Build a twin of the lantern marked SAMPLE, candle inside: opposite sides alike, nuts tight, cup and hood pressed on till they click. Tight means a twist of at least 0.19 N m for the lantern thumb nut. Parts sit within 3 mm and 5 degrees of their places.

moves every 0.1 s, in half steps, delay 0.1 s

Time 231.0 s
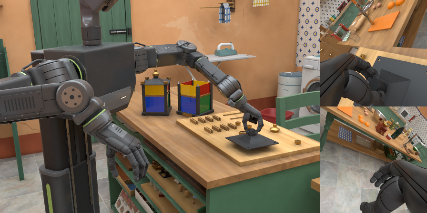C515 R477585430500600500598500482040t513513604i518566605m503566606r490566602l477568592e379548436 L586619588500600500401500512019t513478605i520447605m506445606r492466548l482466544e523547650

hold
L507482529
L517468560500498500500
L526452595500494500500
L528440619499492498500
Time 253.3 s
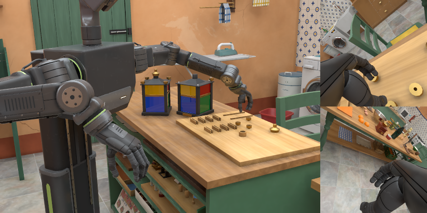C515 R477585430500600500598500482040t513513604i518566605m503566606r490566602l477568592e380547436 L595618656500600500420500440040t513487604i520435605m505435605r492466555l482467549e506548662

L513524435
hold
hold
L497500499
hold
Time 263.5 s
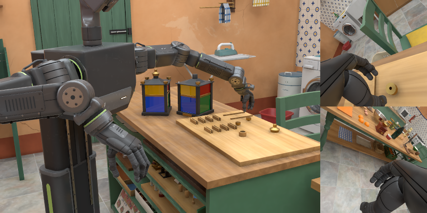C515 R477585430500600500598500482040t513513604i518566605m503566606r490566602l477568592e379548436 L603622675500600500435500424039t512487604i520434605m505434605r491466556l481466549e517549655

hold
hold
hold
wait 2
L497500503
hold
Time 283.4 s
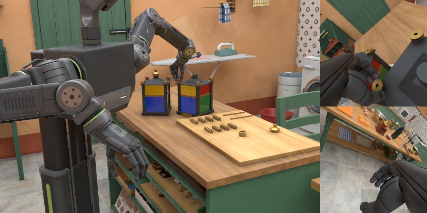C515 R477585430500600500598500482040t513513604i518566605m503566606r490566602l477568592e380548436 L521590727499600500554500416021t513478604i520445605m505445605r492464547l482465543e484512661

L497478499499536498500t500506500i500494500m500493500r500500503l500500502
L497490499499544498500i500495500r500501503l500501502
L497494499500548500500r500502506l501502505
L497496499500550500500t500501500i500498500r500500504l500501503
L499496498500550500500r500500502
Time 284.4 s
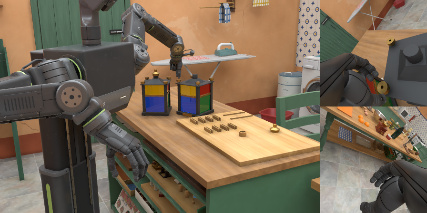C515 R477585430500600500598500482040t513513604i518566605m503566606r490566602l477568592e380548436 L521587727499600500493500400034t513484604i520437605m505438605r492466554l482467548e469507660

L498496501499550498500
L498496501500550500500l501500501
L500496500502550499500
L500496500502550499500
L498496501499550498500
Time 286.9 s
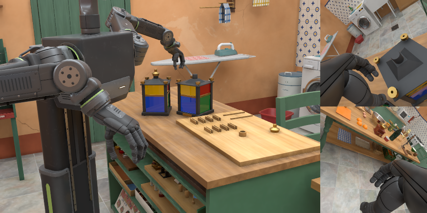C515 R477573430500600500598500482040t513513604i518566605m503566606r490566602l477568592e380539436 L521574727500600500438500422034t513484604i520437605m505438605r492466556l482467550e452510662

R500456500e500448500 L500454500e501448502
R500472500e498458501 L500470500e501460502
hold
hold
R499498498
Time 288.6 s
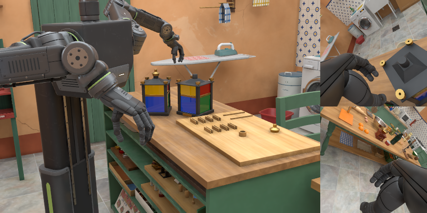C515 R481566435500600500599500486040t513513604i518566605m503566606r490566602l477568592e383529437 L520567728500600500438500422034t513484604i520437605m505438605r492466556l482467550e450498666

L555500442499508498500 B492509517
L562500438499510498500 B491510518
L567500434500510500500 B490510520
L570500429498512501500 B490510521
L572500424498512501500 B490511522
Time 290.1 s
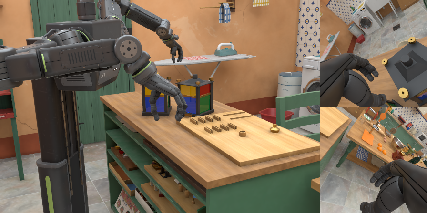C515 R501566474500600500599500510040t513513604i518566605m503566606r490566602l477568592e405529452 L519567730499600500439500421034t513484604i520437605m505438605r492466556l482467550e439490695

L572500424500512500500 B490511521
L567498428500510500500 B491510520
L565498433500510500500 B491510519
L560498439499510498500 B492509517
L554498445499510498500 B493508515
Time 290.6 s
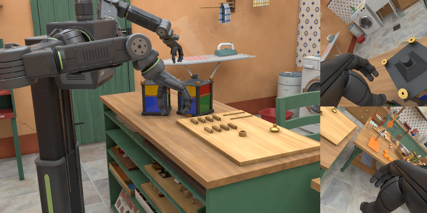C515 R505566488500600500598500518040t513513604i518566605m503566606r490566602l477568592e412529459 L520567729499600500438500421034t513484604i520437605m505438605r492466556l482467550e435494708

L547500449 B493507514
L540500454500506500500 B494506512
L534498462500506500500 B495505510
L528498468 B496504508
L522498476499504498500 B497503506
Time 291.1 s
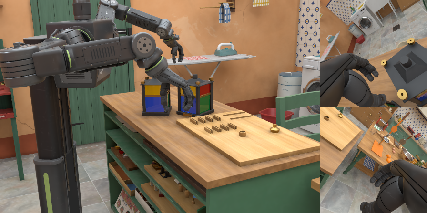C515 R507566495500600500597500522040t513513604i518566605m503566606r490566602l477568592e415529462 L520567729499600500438500421034t513484604i520437605m505438605r492466556l482467550e434498714

L513498483 B499502504
L510500484
L513498475500504500500 B499502503
L520498464 B498504507
L526498456500506500500 B498508512
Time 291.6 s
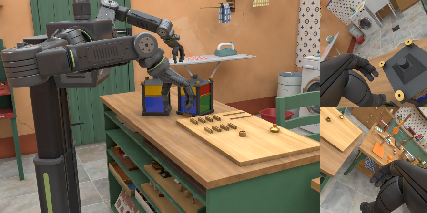C515 R508566498500600500597500524040t513513604i518566605m503566606r490566602l477568592e417529464 L521567727500600500438500422034t513484604i520437605m505438605r492466556l482467550e434501718

L534500449500508500500 B497511515
L542502442500510500500 B496512518
L545502437500510500500 B496512519
L542500434499510498500 B497512518
L537498440 B497510514
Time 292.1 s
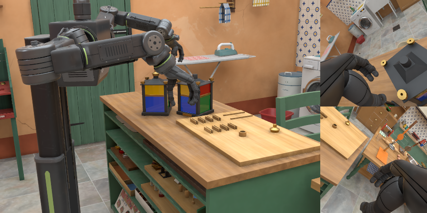C515 R512566510500600500596500530040t513513604i518566605m503566606r490566602l477568592e422529469 L520567729499600500438500421034t513484604i520437605m505438605r492466556l482467550e432507726

L529498453500506500500 B498507510
L517498469 B499504505
L507498483500502500500
hold
hold
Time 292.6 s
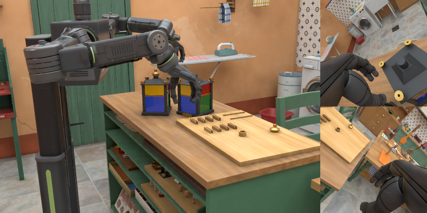C515 R514566515500600500595500532040t513513604i518566605m503566606r490566602l477568592e426529473 L522567727500600500437500422034t513484604i520437605m505438605r492466556l482467550e434516731

hold
hold
hold
B499502502
B496511514
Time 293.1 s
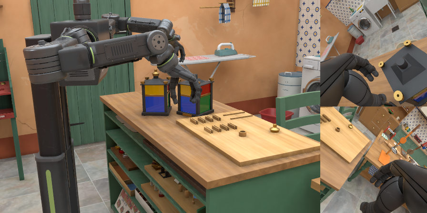C515 R514566515500600500595500532040t513513604i518566605m503566606r490566602l477568592e426529473 L522567727500600500437500422034t513484604i520437605m505438605r492466556l482467550e434516731

B492525532
B487537547
B485542553
B486540549
B490530537
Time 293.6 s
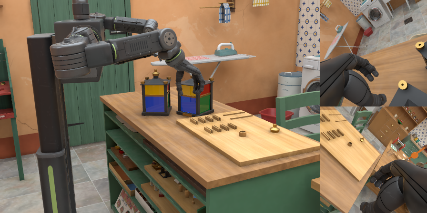C515 R520565551500600499589500547040t513513604i518566605m503566606r490566602l477568592e439529494 L494568762500600500451500413034t513484604i520437605m505438605r492466556l482467550e407515751

B495515519
B499510514
B503520524
B504534540
B505543550
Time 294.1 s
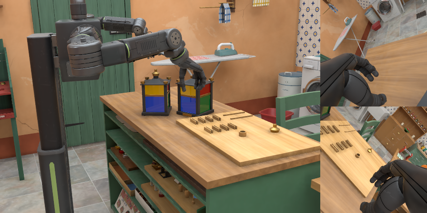C515 R525567568500600502584499555040t513513604i518566605m503566606r490566602l477568592e449529510 L479565775499600502459501409034t513484604i520437605m505438605r492466556l482467550e392516762

B505544551
B504537542
B502522525
hold
hold
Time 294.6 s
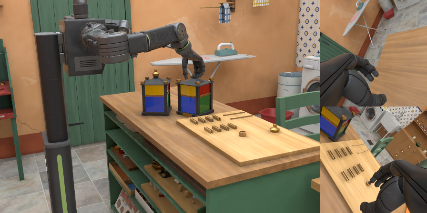C515 R528565606500600499576501565040t513513604i518566605m503566606r490566602l477568592e461529531 L456568806500600499471499404034t513484604i520437605m505438605r492466556l482467550e374515774

hold
hold
hold
hold
hold
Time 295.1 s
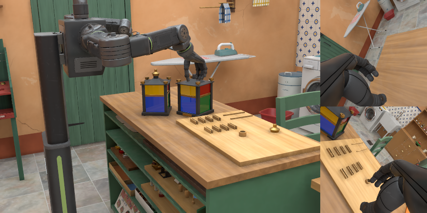C515 R529566603500600500576500565040t513513604i518566605m503566606r490566602l477568592e462529531 L457567803500600500471500404034t513484604i520437605m505438605r492466556l482467550e374516774

hold
hold
hold
hold
hold
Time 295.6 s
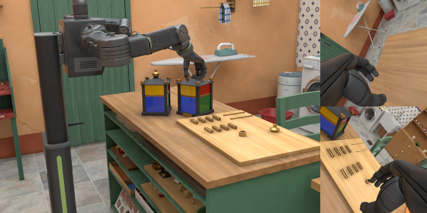C515 R529566602500600500576500565040t513513604i518566605m503566606r490566602l477568592e462529531 L458567802500600500471500404034t513484604i520437605m505438605r492466556l482467550e375516774

hold
hold
Rt500497501i500503501m500501500r500499500
Rt500490501i501511501m500507500r500488495l501494500
Rt500486501i502516501m501516501r501472480l503479493
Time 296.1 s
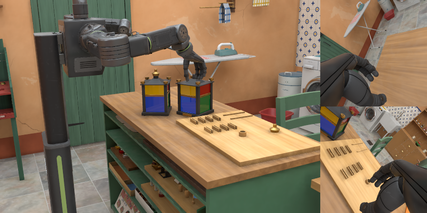C515 R528566602500600500576500565043t512511605i518568606m503567606r490565602l477568592e462529531 L457567802500600500471500404034t513484604i520437605m505438605r492466556l482467550e374516774

Rt501484499i502519498m502520500r502470464l505467477
Rt500486498m502516499r502481463l504473464
Rt500490498l502487468
Rl500499483
Rr500500497l500501493
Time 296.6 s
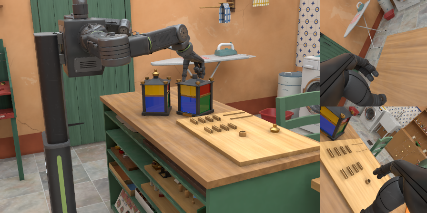C515 R528566602500600500576500565080t513490603i520589604m505589605r491533560l482532555e462529531 L457567802500600500471500404034t513484604i520437605m505438605r492466556l482467550e374516774

Rr500501497
Rr500501497l501500498 L503504497497500497500
L515516489491502492500
L536532476480502483500e511536509
L564548456468506472500e523554514
L596556433459508463500
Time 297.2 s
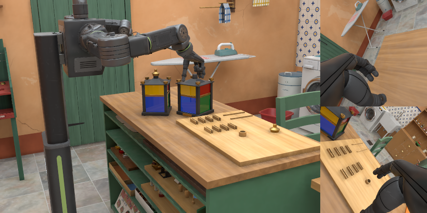C515 R528566602500600500576500565080t513489603i520589604m505589605r491534556l482533550e462529531 L461570800505600494470495405034t513484604i520437605m505438605r492466556l482467550e376520775

L630558408449512453500e558580517
L662548377442516449500e583582517
L685530350439522448500e609574513
L696510332444526455500e637552508
L692498327456528468500e664524500
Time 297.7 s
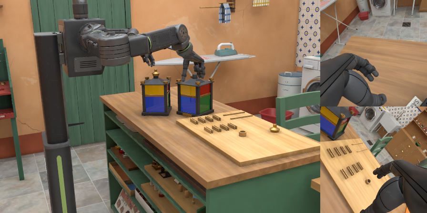C515 R528566602500600500576500565080t513489603i520589604m505589605r491534556l482533550e462529531 L491580778532584457455473415034t513484604i520437605m505438605r492466556l482467550e394536778

L678492336474528485500e675498488
L658486352496528499500e685464474
L635480383518524511500e678436460
Re503500501 L608476430543518522500e663410446
L578468488567508533500e641398436
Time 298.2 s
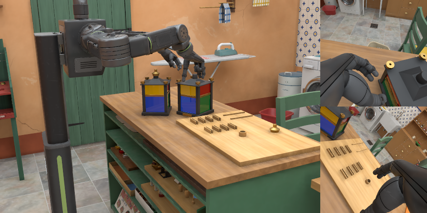C515 R529566602500600500576500565080t513489603i520589604m505589605r491534556l482533550e461529531 L525579748525578442439467428034t513484604i520437605m505438605r492466556l482467550e428530774

L550454539584496538500e620390428
L528436569586488538500e593402430
L511428574577484532500e572414435
L503434560558484523500
L498456539536488514500
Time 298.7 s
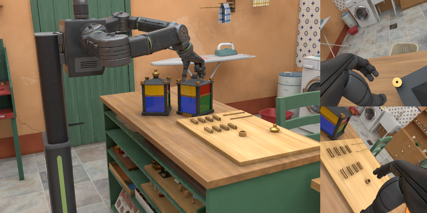C515 R529566602500600500576500565080t513489603i520589604m505589605r491534556l482533550e461529531 L533570756504599489446492416034t513484604i520437605m505438605r492466556l482467550e447511761

hold
L496492508507498502500
hold
hold
L496498501
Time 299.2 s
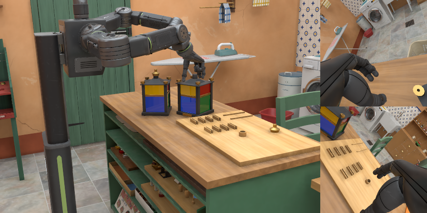C515 R529566602500600500576500565080t513489603i520589604m505589605r491534556l482533550e461529531 L533566760500600500450500413034t513484604i520437605m505438605r492466556l482467550e448509760

hold
hold
L494498502
L492498502
hold
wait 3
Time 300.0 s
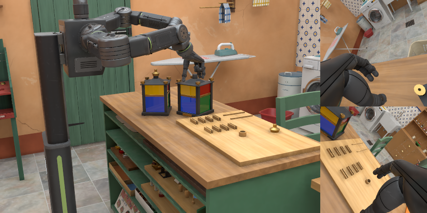C515 R529566602500600500576500565080t513489603i520589604m505589605r491534556l482533550e461529531 L533566760500600500450500414034t513484604i520437605m505438605r492466556l482467550e448509760

R497498503
R496496514505500503500
R491492532514500506500
R488484554525500513500
R481476578538500521500
R476466602550502530500
R470452623561504539500
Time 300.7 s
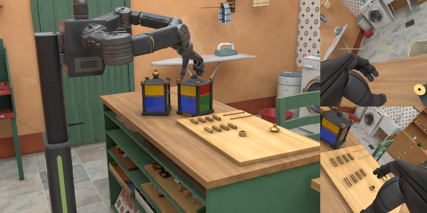C515 R527564610494599511576497564080t513489603i520589604m505589605r491534556l482533550e464528532 L533566760500600500450500414034t513484604i520437605m505438605r492466556l482467550e448509760

R465436639571508551500
R462418651579512563500
R462402657586518577500
R469388659589524593500
R482378655589530608500
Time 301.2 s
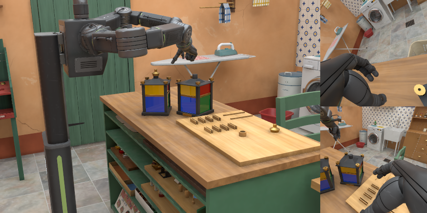C515 R520551638464575555581497558080t513489603i520589604m505589605r491534556l482533550e475523538 L533566760500600500450500414034t513484604i520437605m505438605r492466556l482467550e448509760

R503376648586538624500e583476568
R524384639582544638500e583480576
R548406630574550651500e585484588
R563442618564554660500e581490594
R571484610551556664500e577498601
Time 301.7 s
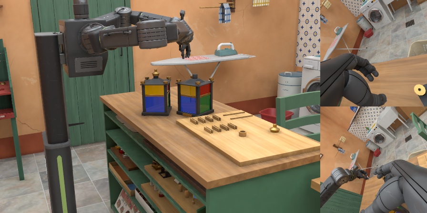C515 R522523672459482589577546545080t513489603i520589604m505589605r491534556l482533550e495518555 L533566761500600500450500414034t513484604i520437605m505438605r492466556l482467550e448509760

R565532599536560665500e570506606
R550580591519560664500e563518606
R527618577504560663500e555524606
R508642563492562666500e547530600
R502650546492572677500
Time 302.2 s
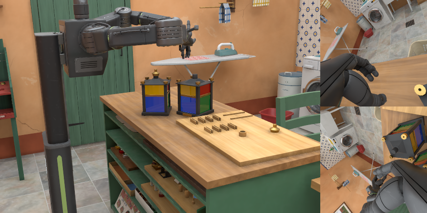C515 R536529689530456585517590541080t513489603i520589604m505589605r491534556l482533550e505520571 L533566761500600500450500414034t513484604i520437605m505438605r492466556l482467550e447509760

R509642527499590685500
R520614508509606684500
R530582495517616671500
R534554489522618653500
R531534486522616634500
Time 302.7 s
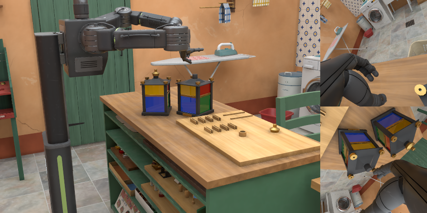C515 R542558694582536544443557560080t513489603i520589604m505589605r491534556l482533550e511526589 L533566761500600500450500414034t513484604i520437605m505438605r492466556l482467550e447509760

R525520488521608617500
R518512492519600605500
R513508494517590593500 L497498499
R508504498516578581500
R504502499512566570500
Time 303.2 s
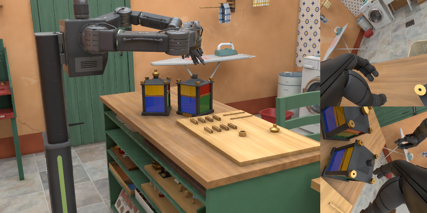C515 R546565690542591502479507597080t513489603i520589604m505589605r491534556l482533550e512530597 L533566761500600500450500414034t513484604i520437605m505438605r492466556l482467550e447509760

R502500499510554556500e500518521
R500498500506540544500
R497498499503528530500
hold
hold
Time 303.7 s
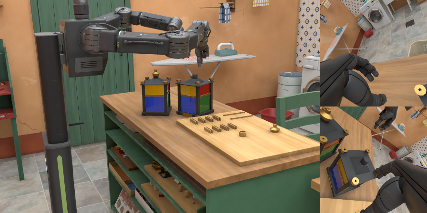C515 R545566691503600499514500599080t513489603i520589604m505589605r491534556l482533550e512533600 L533566761500600500450500414034t513484604i520437605m505438605r492466556l482467550e447509760

hold
hold
R497510518502484499500t500503501i500497501m500497500 L508510487500490500500e526498477
R497526537502468499500t500509501i500491501m500491500 L521528472500478500500e549500455
R497560558500446500500t500512501i500488501m500488500 L535560459500462500500e578506422
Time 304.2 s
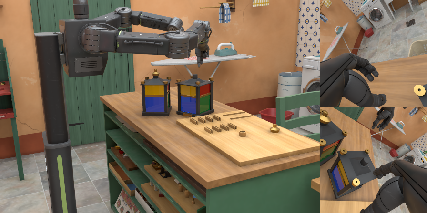C515 R545567693500600500511500599080t513493604i520585606m505586605r491534556l482533550e512534603 L534567759500600500454500411034t513484604i520437605m505438605r492466556l482467550e450508758

R498590566500432500500t500512500i500489500m500488500 L543590451500452500500e592538407
R494606567502430499500t500511500i500490500m500488500 L542604453502454499500e586560407
R491604557502440499500t500512500i500490500m500488500 L533604458502460499500e572576416
R489590539501460497500t500508500i500489500m500489500 L517588474
R490570520501480497500t500506500i500496500m500495500 L504570486
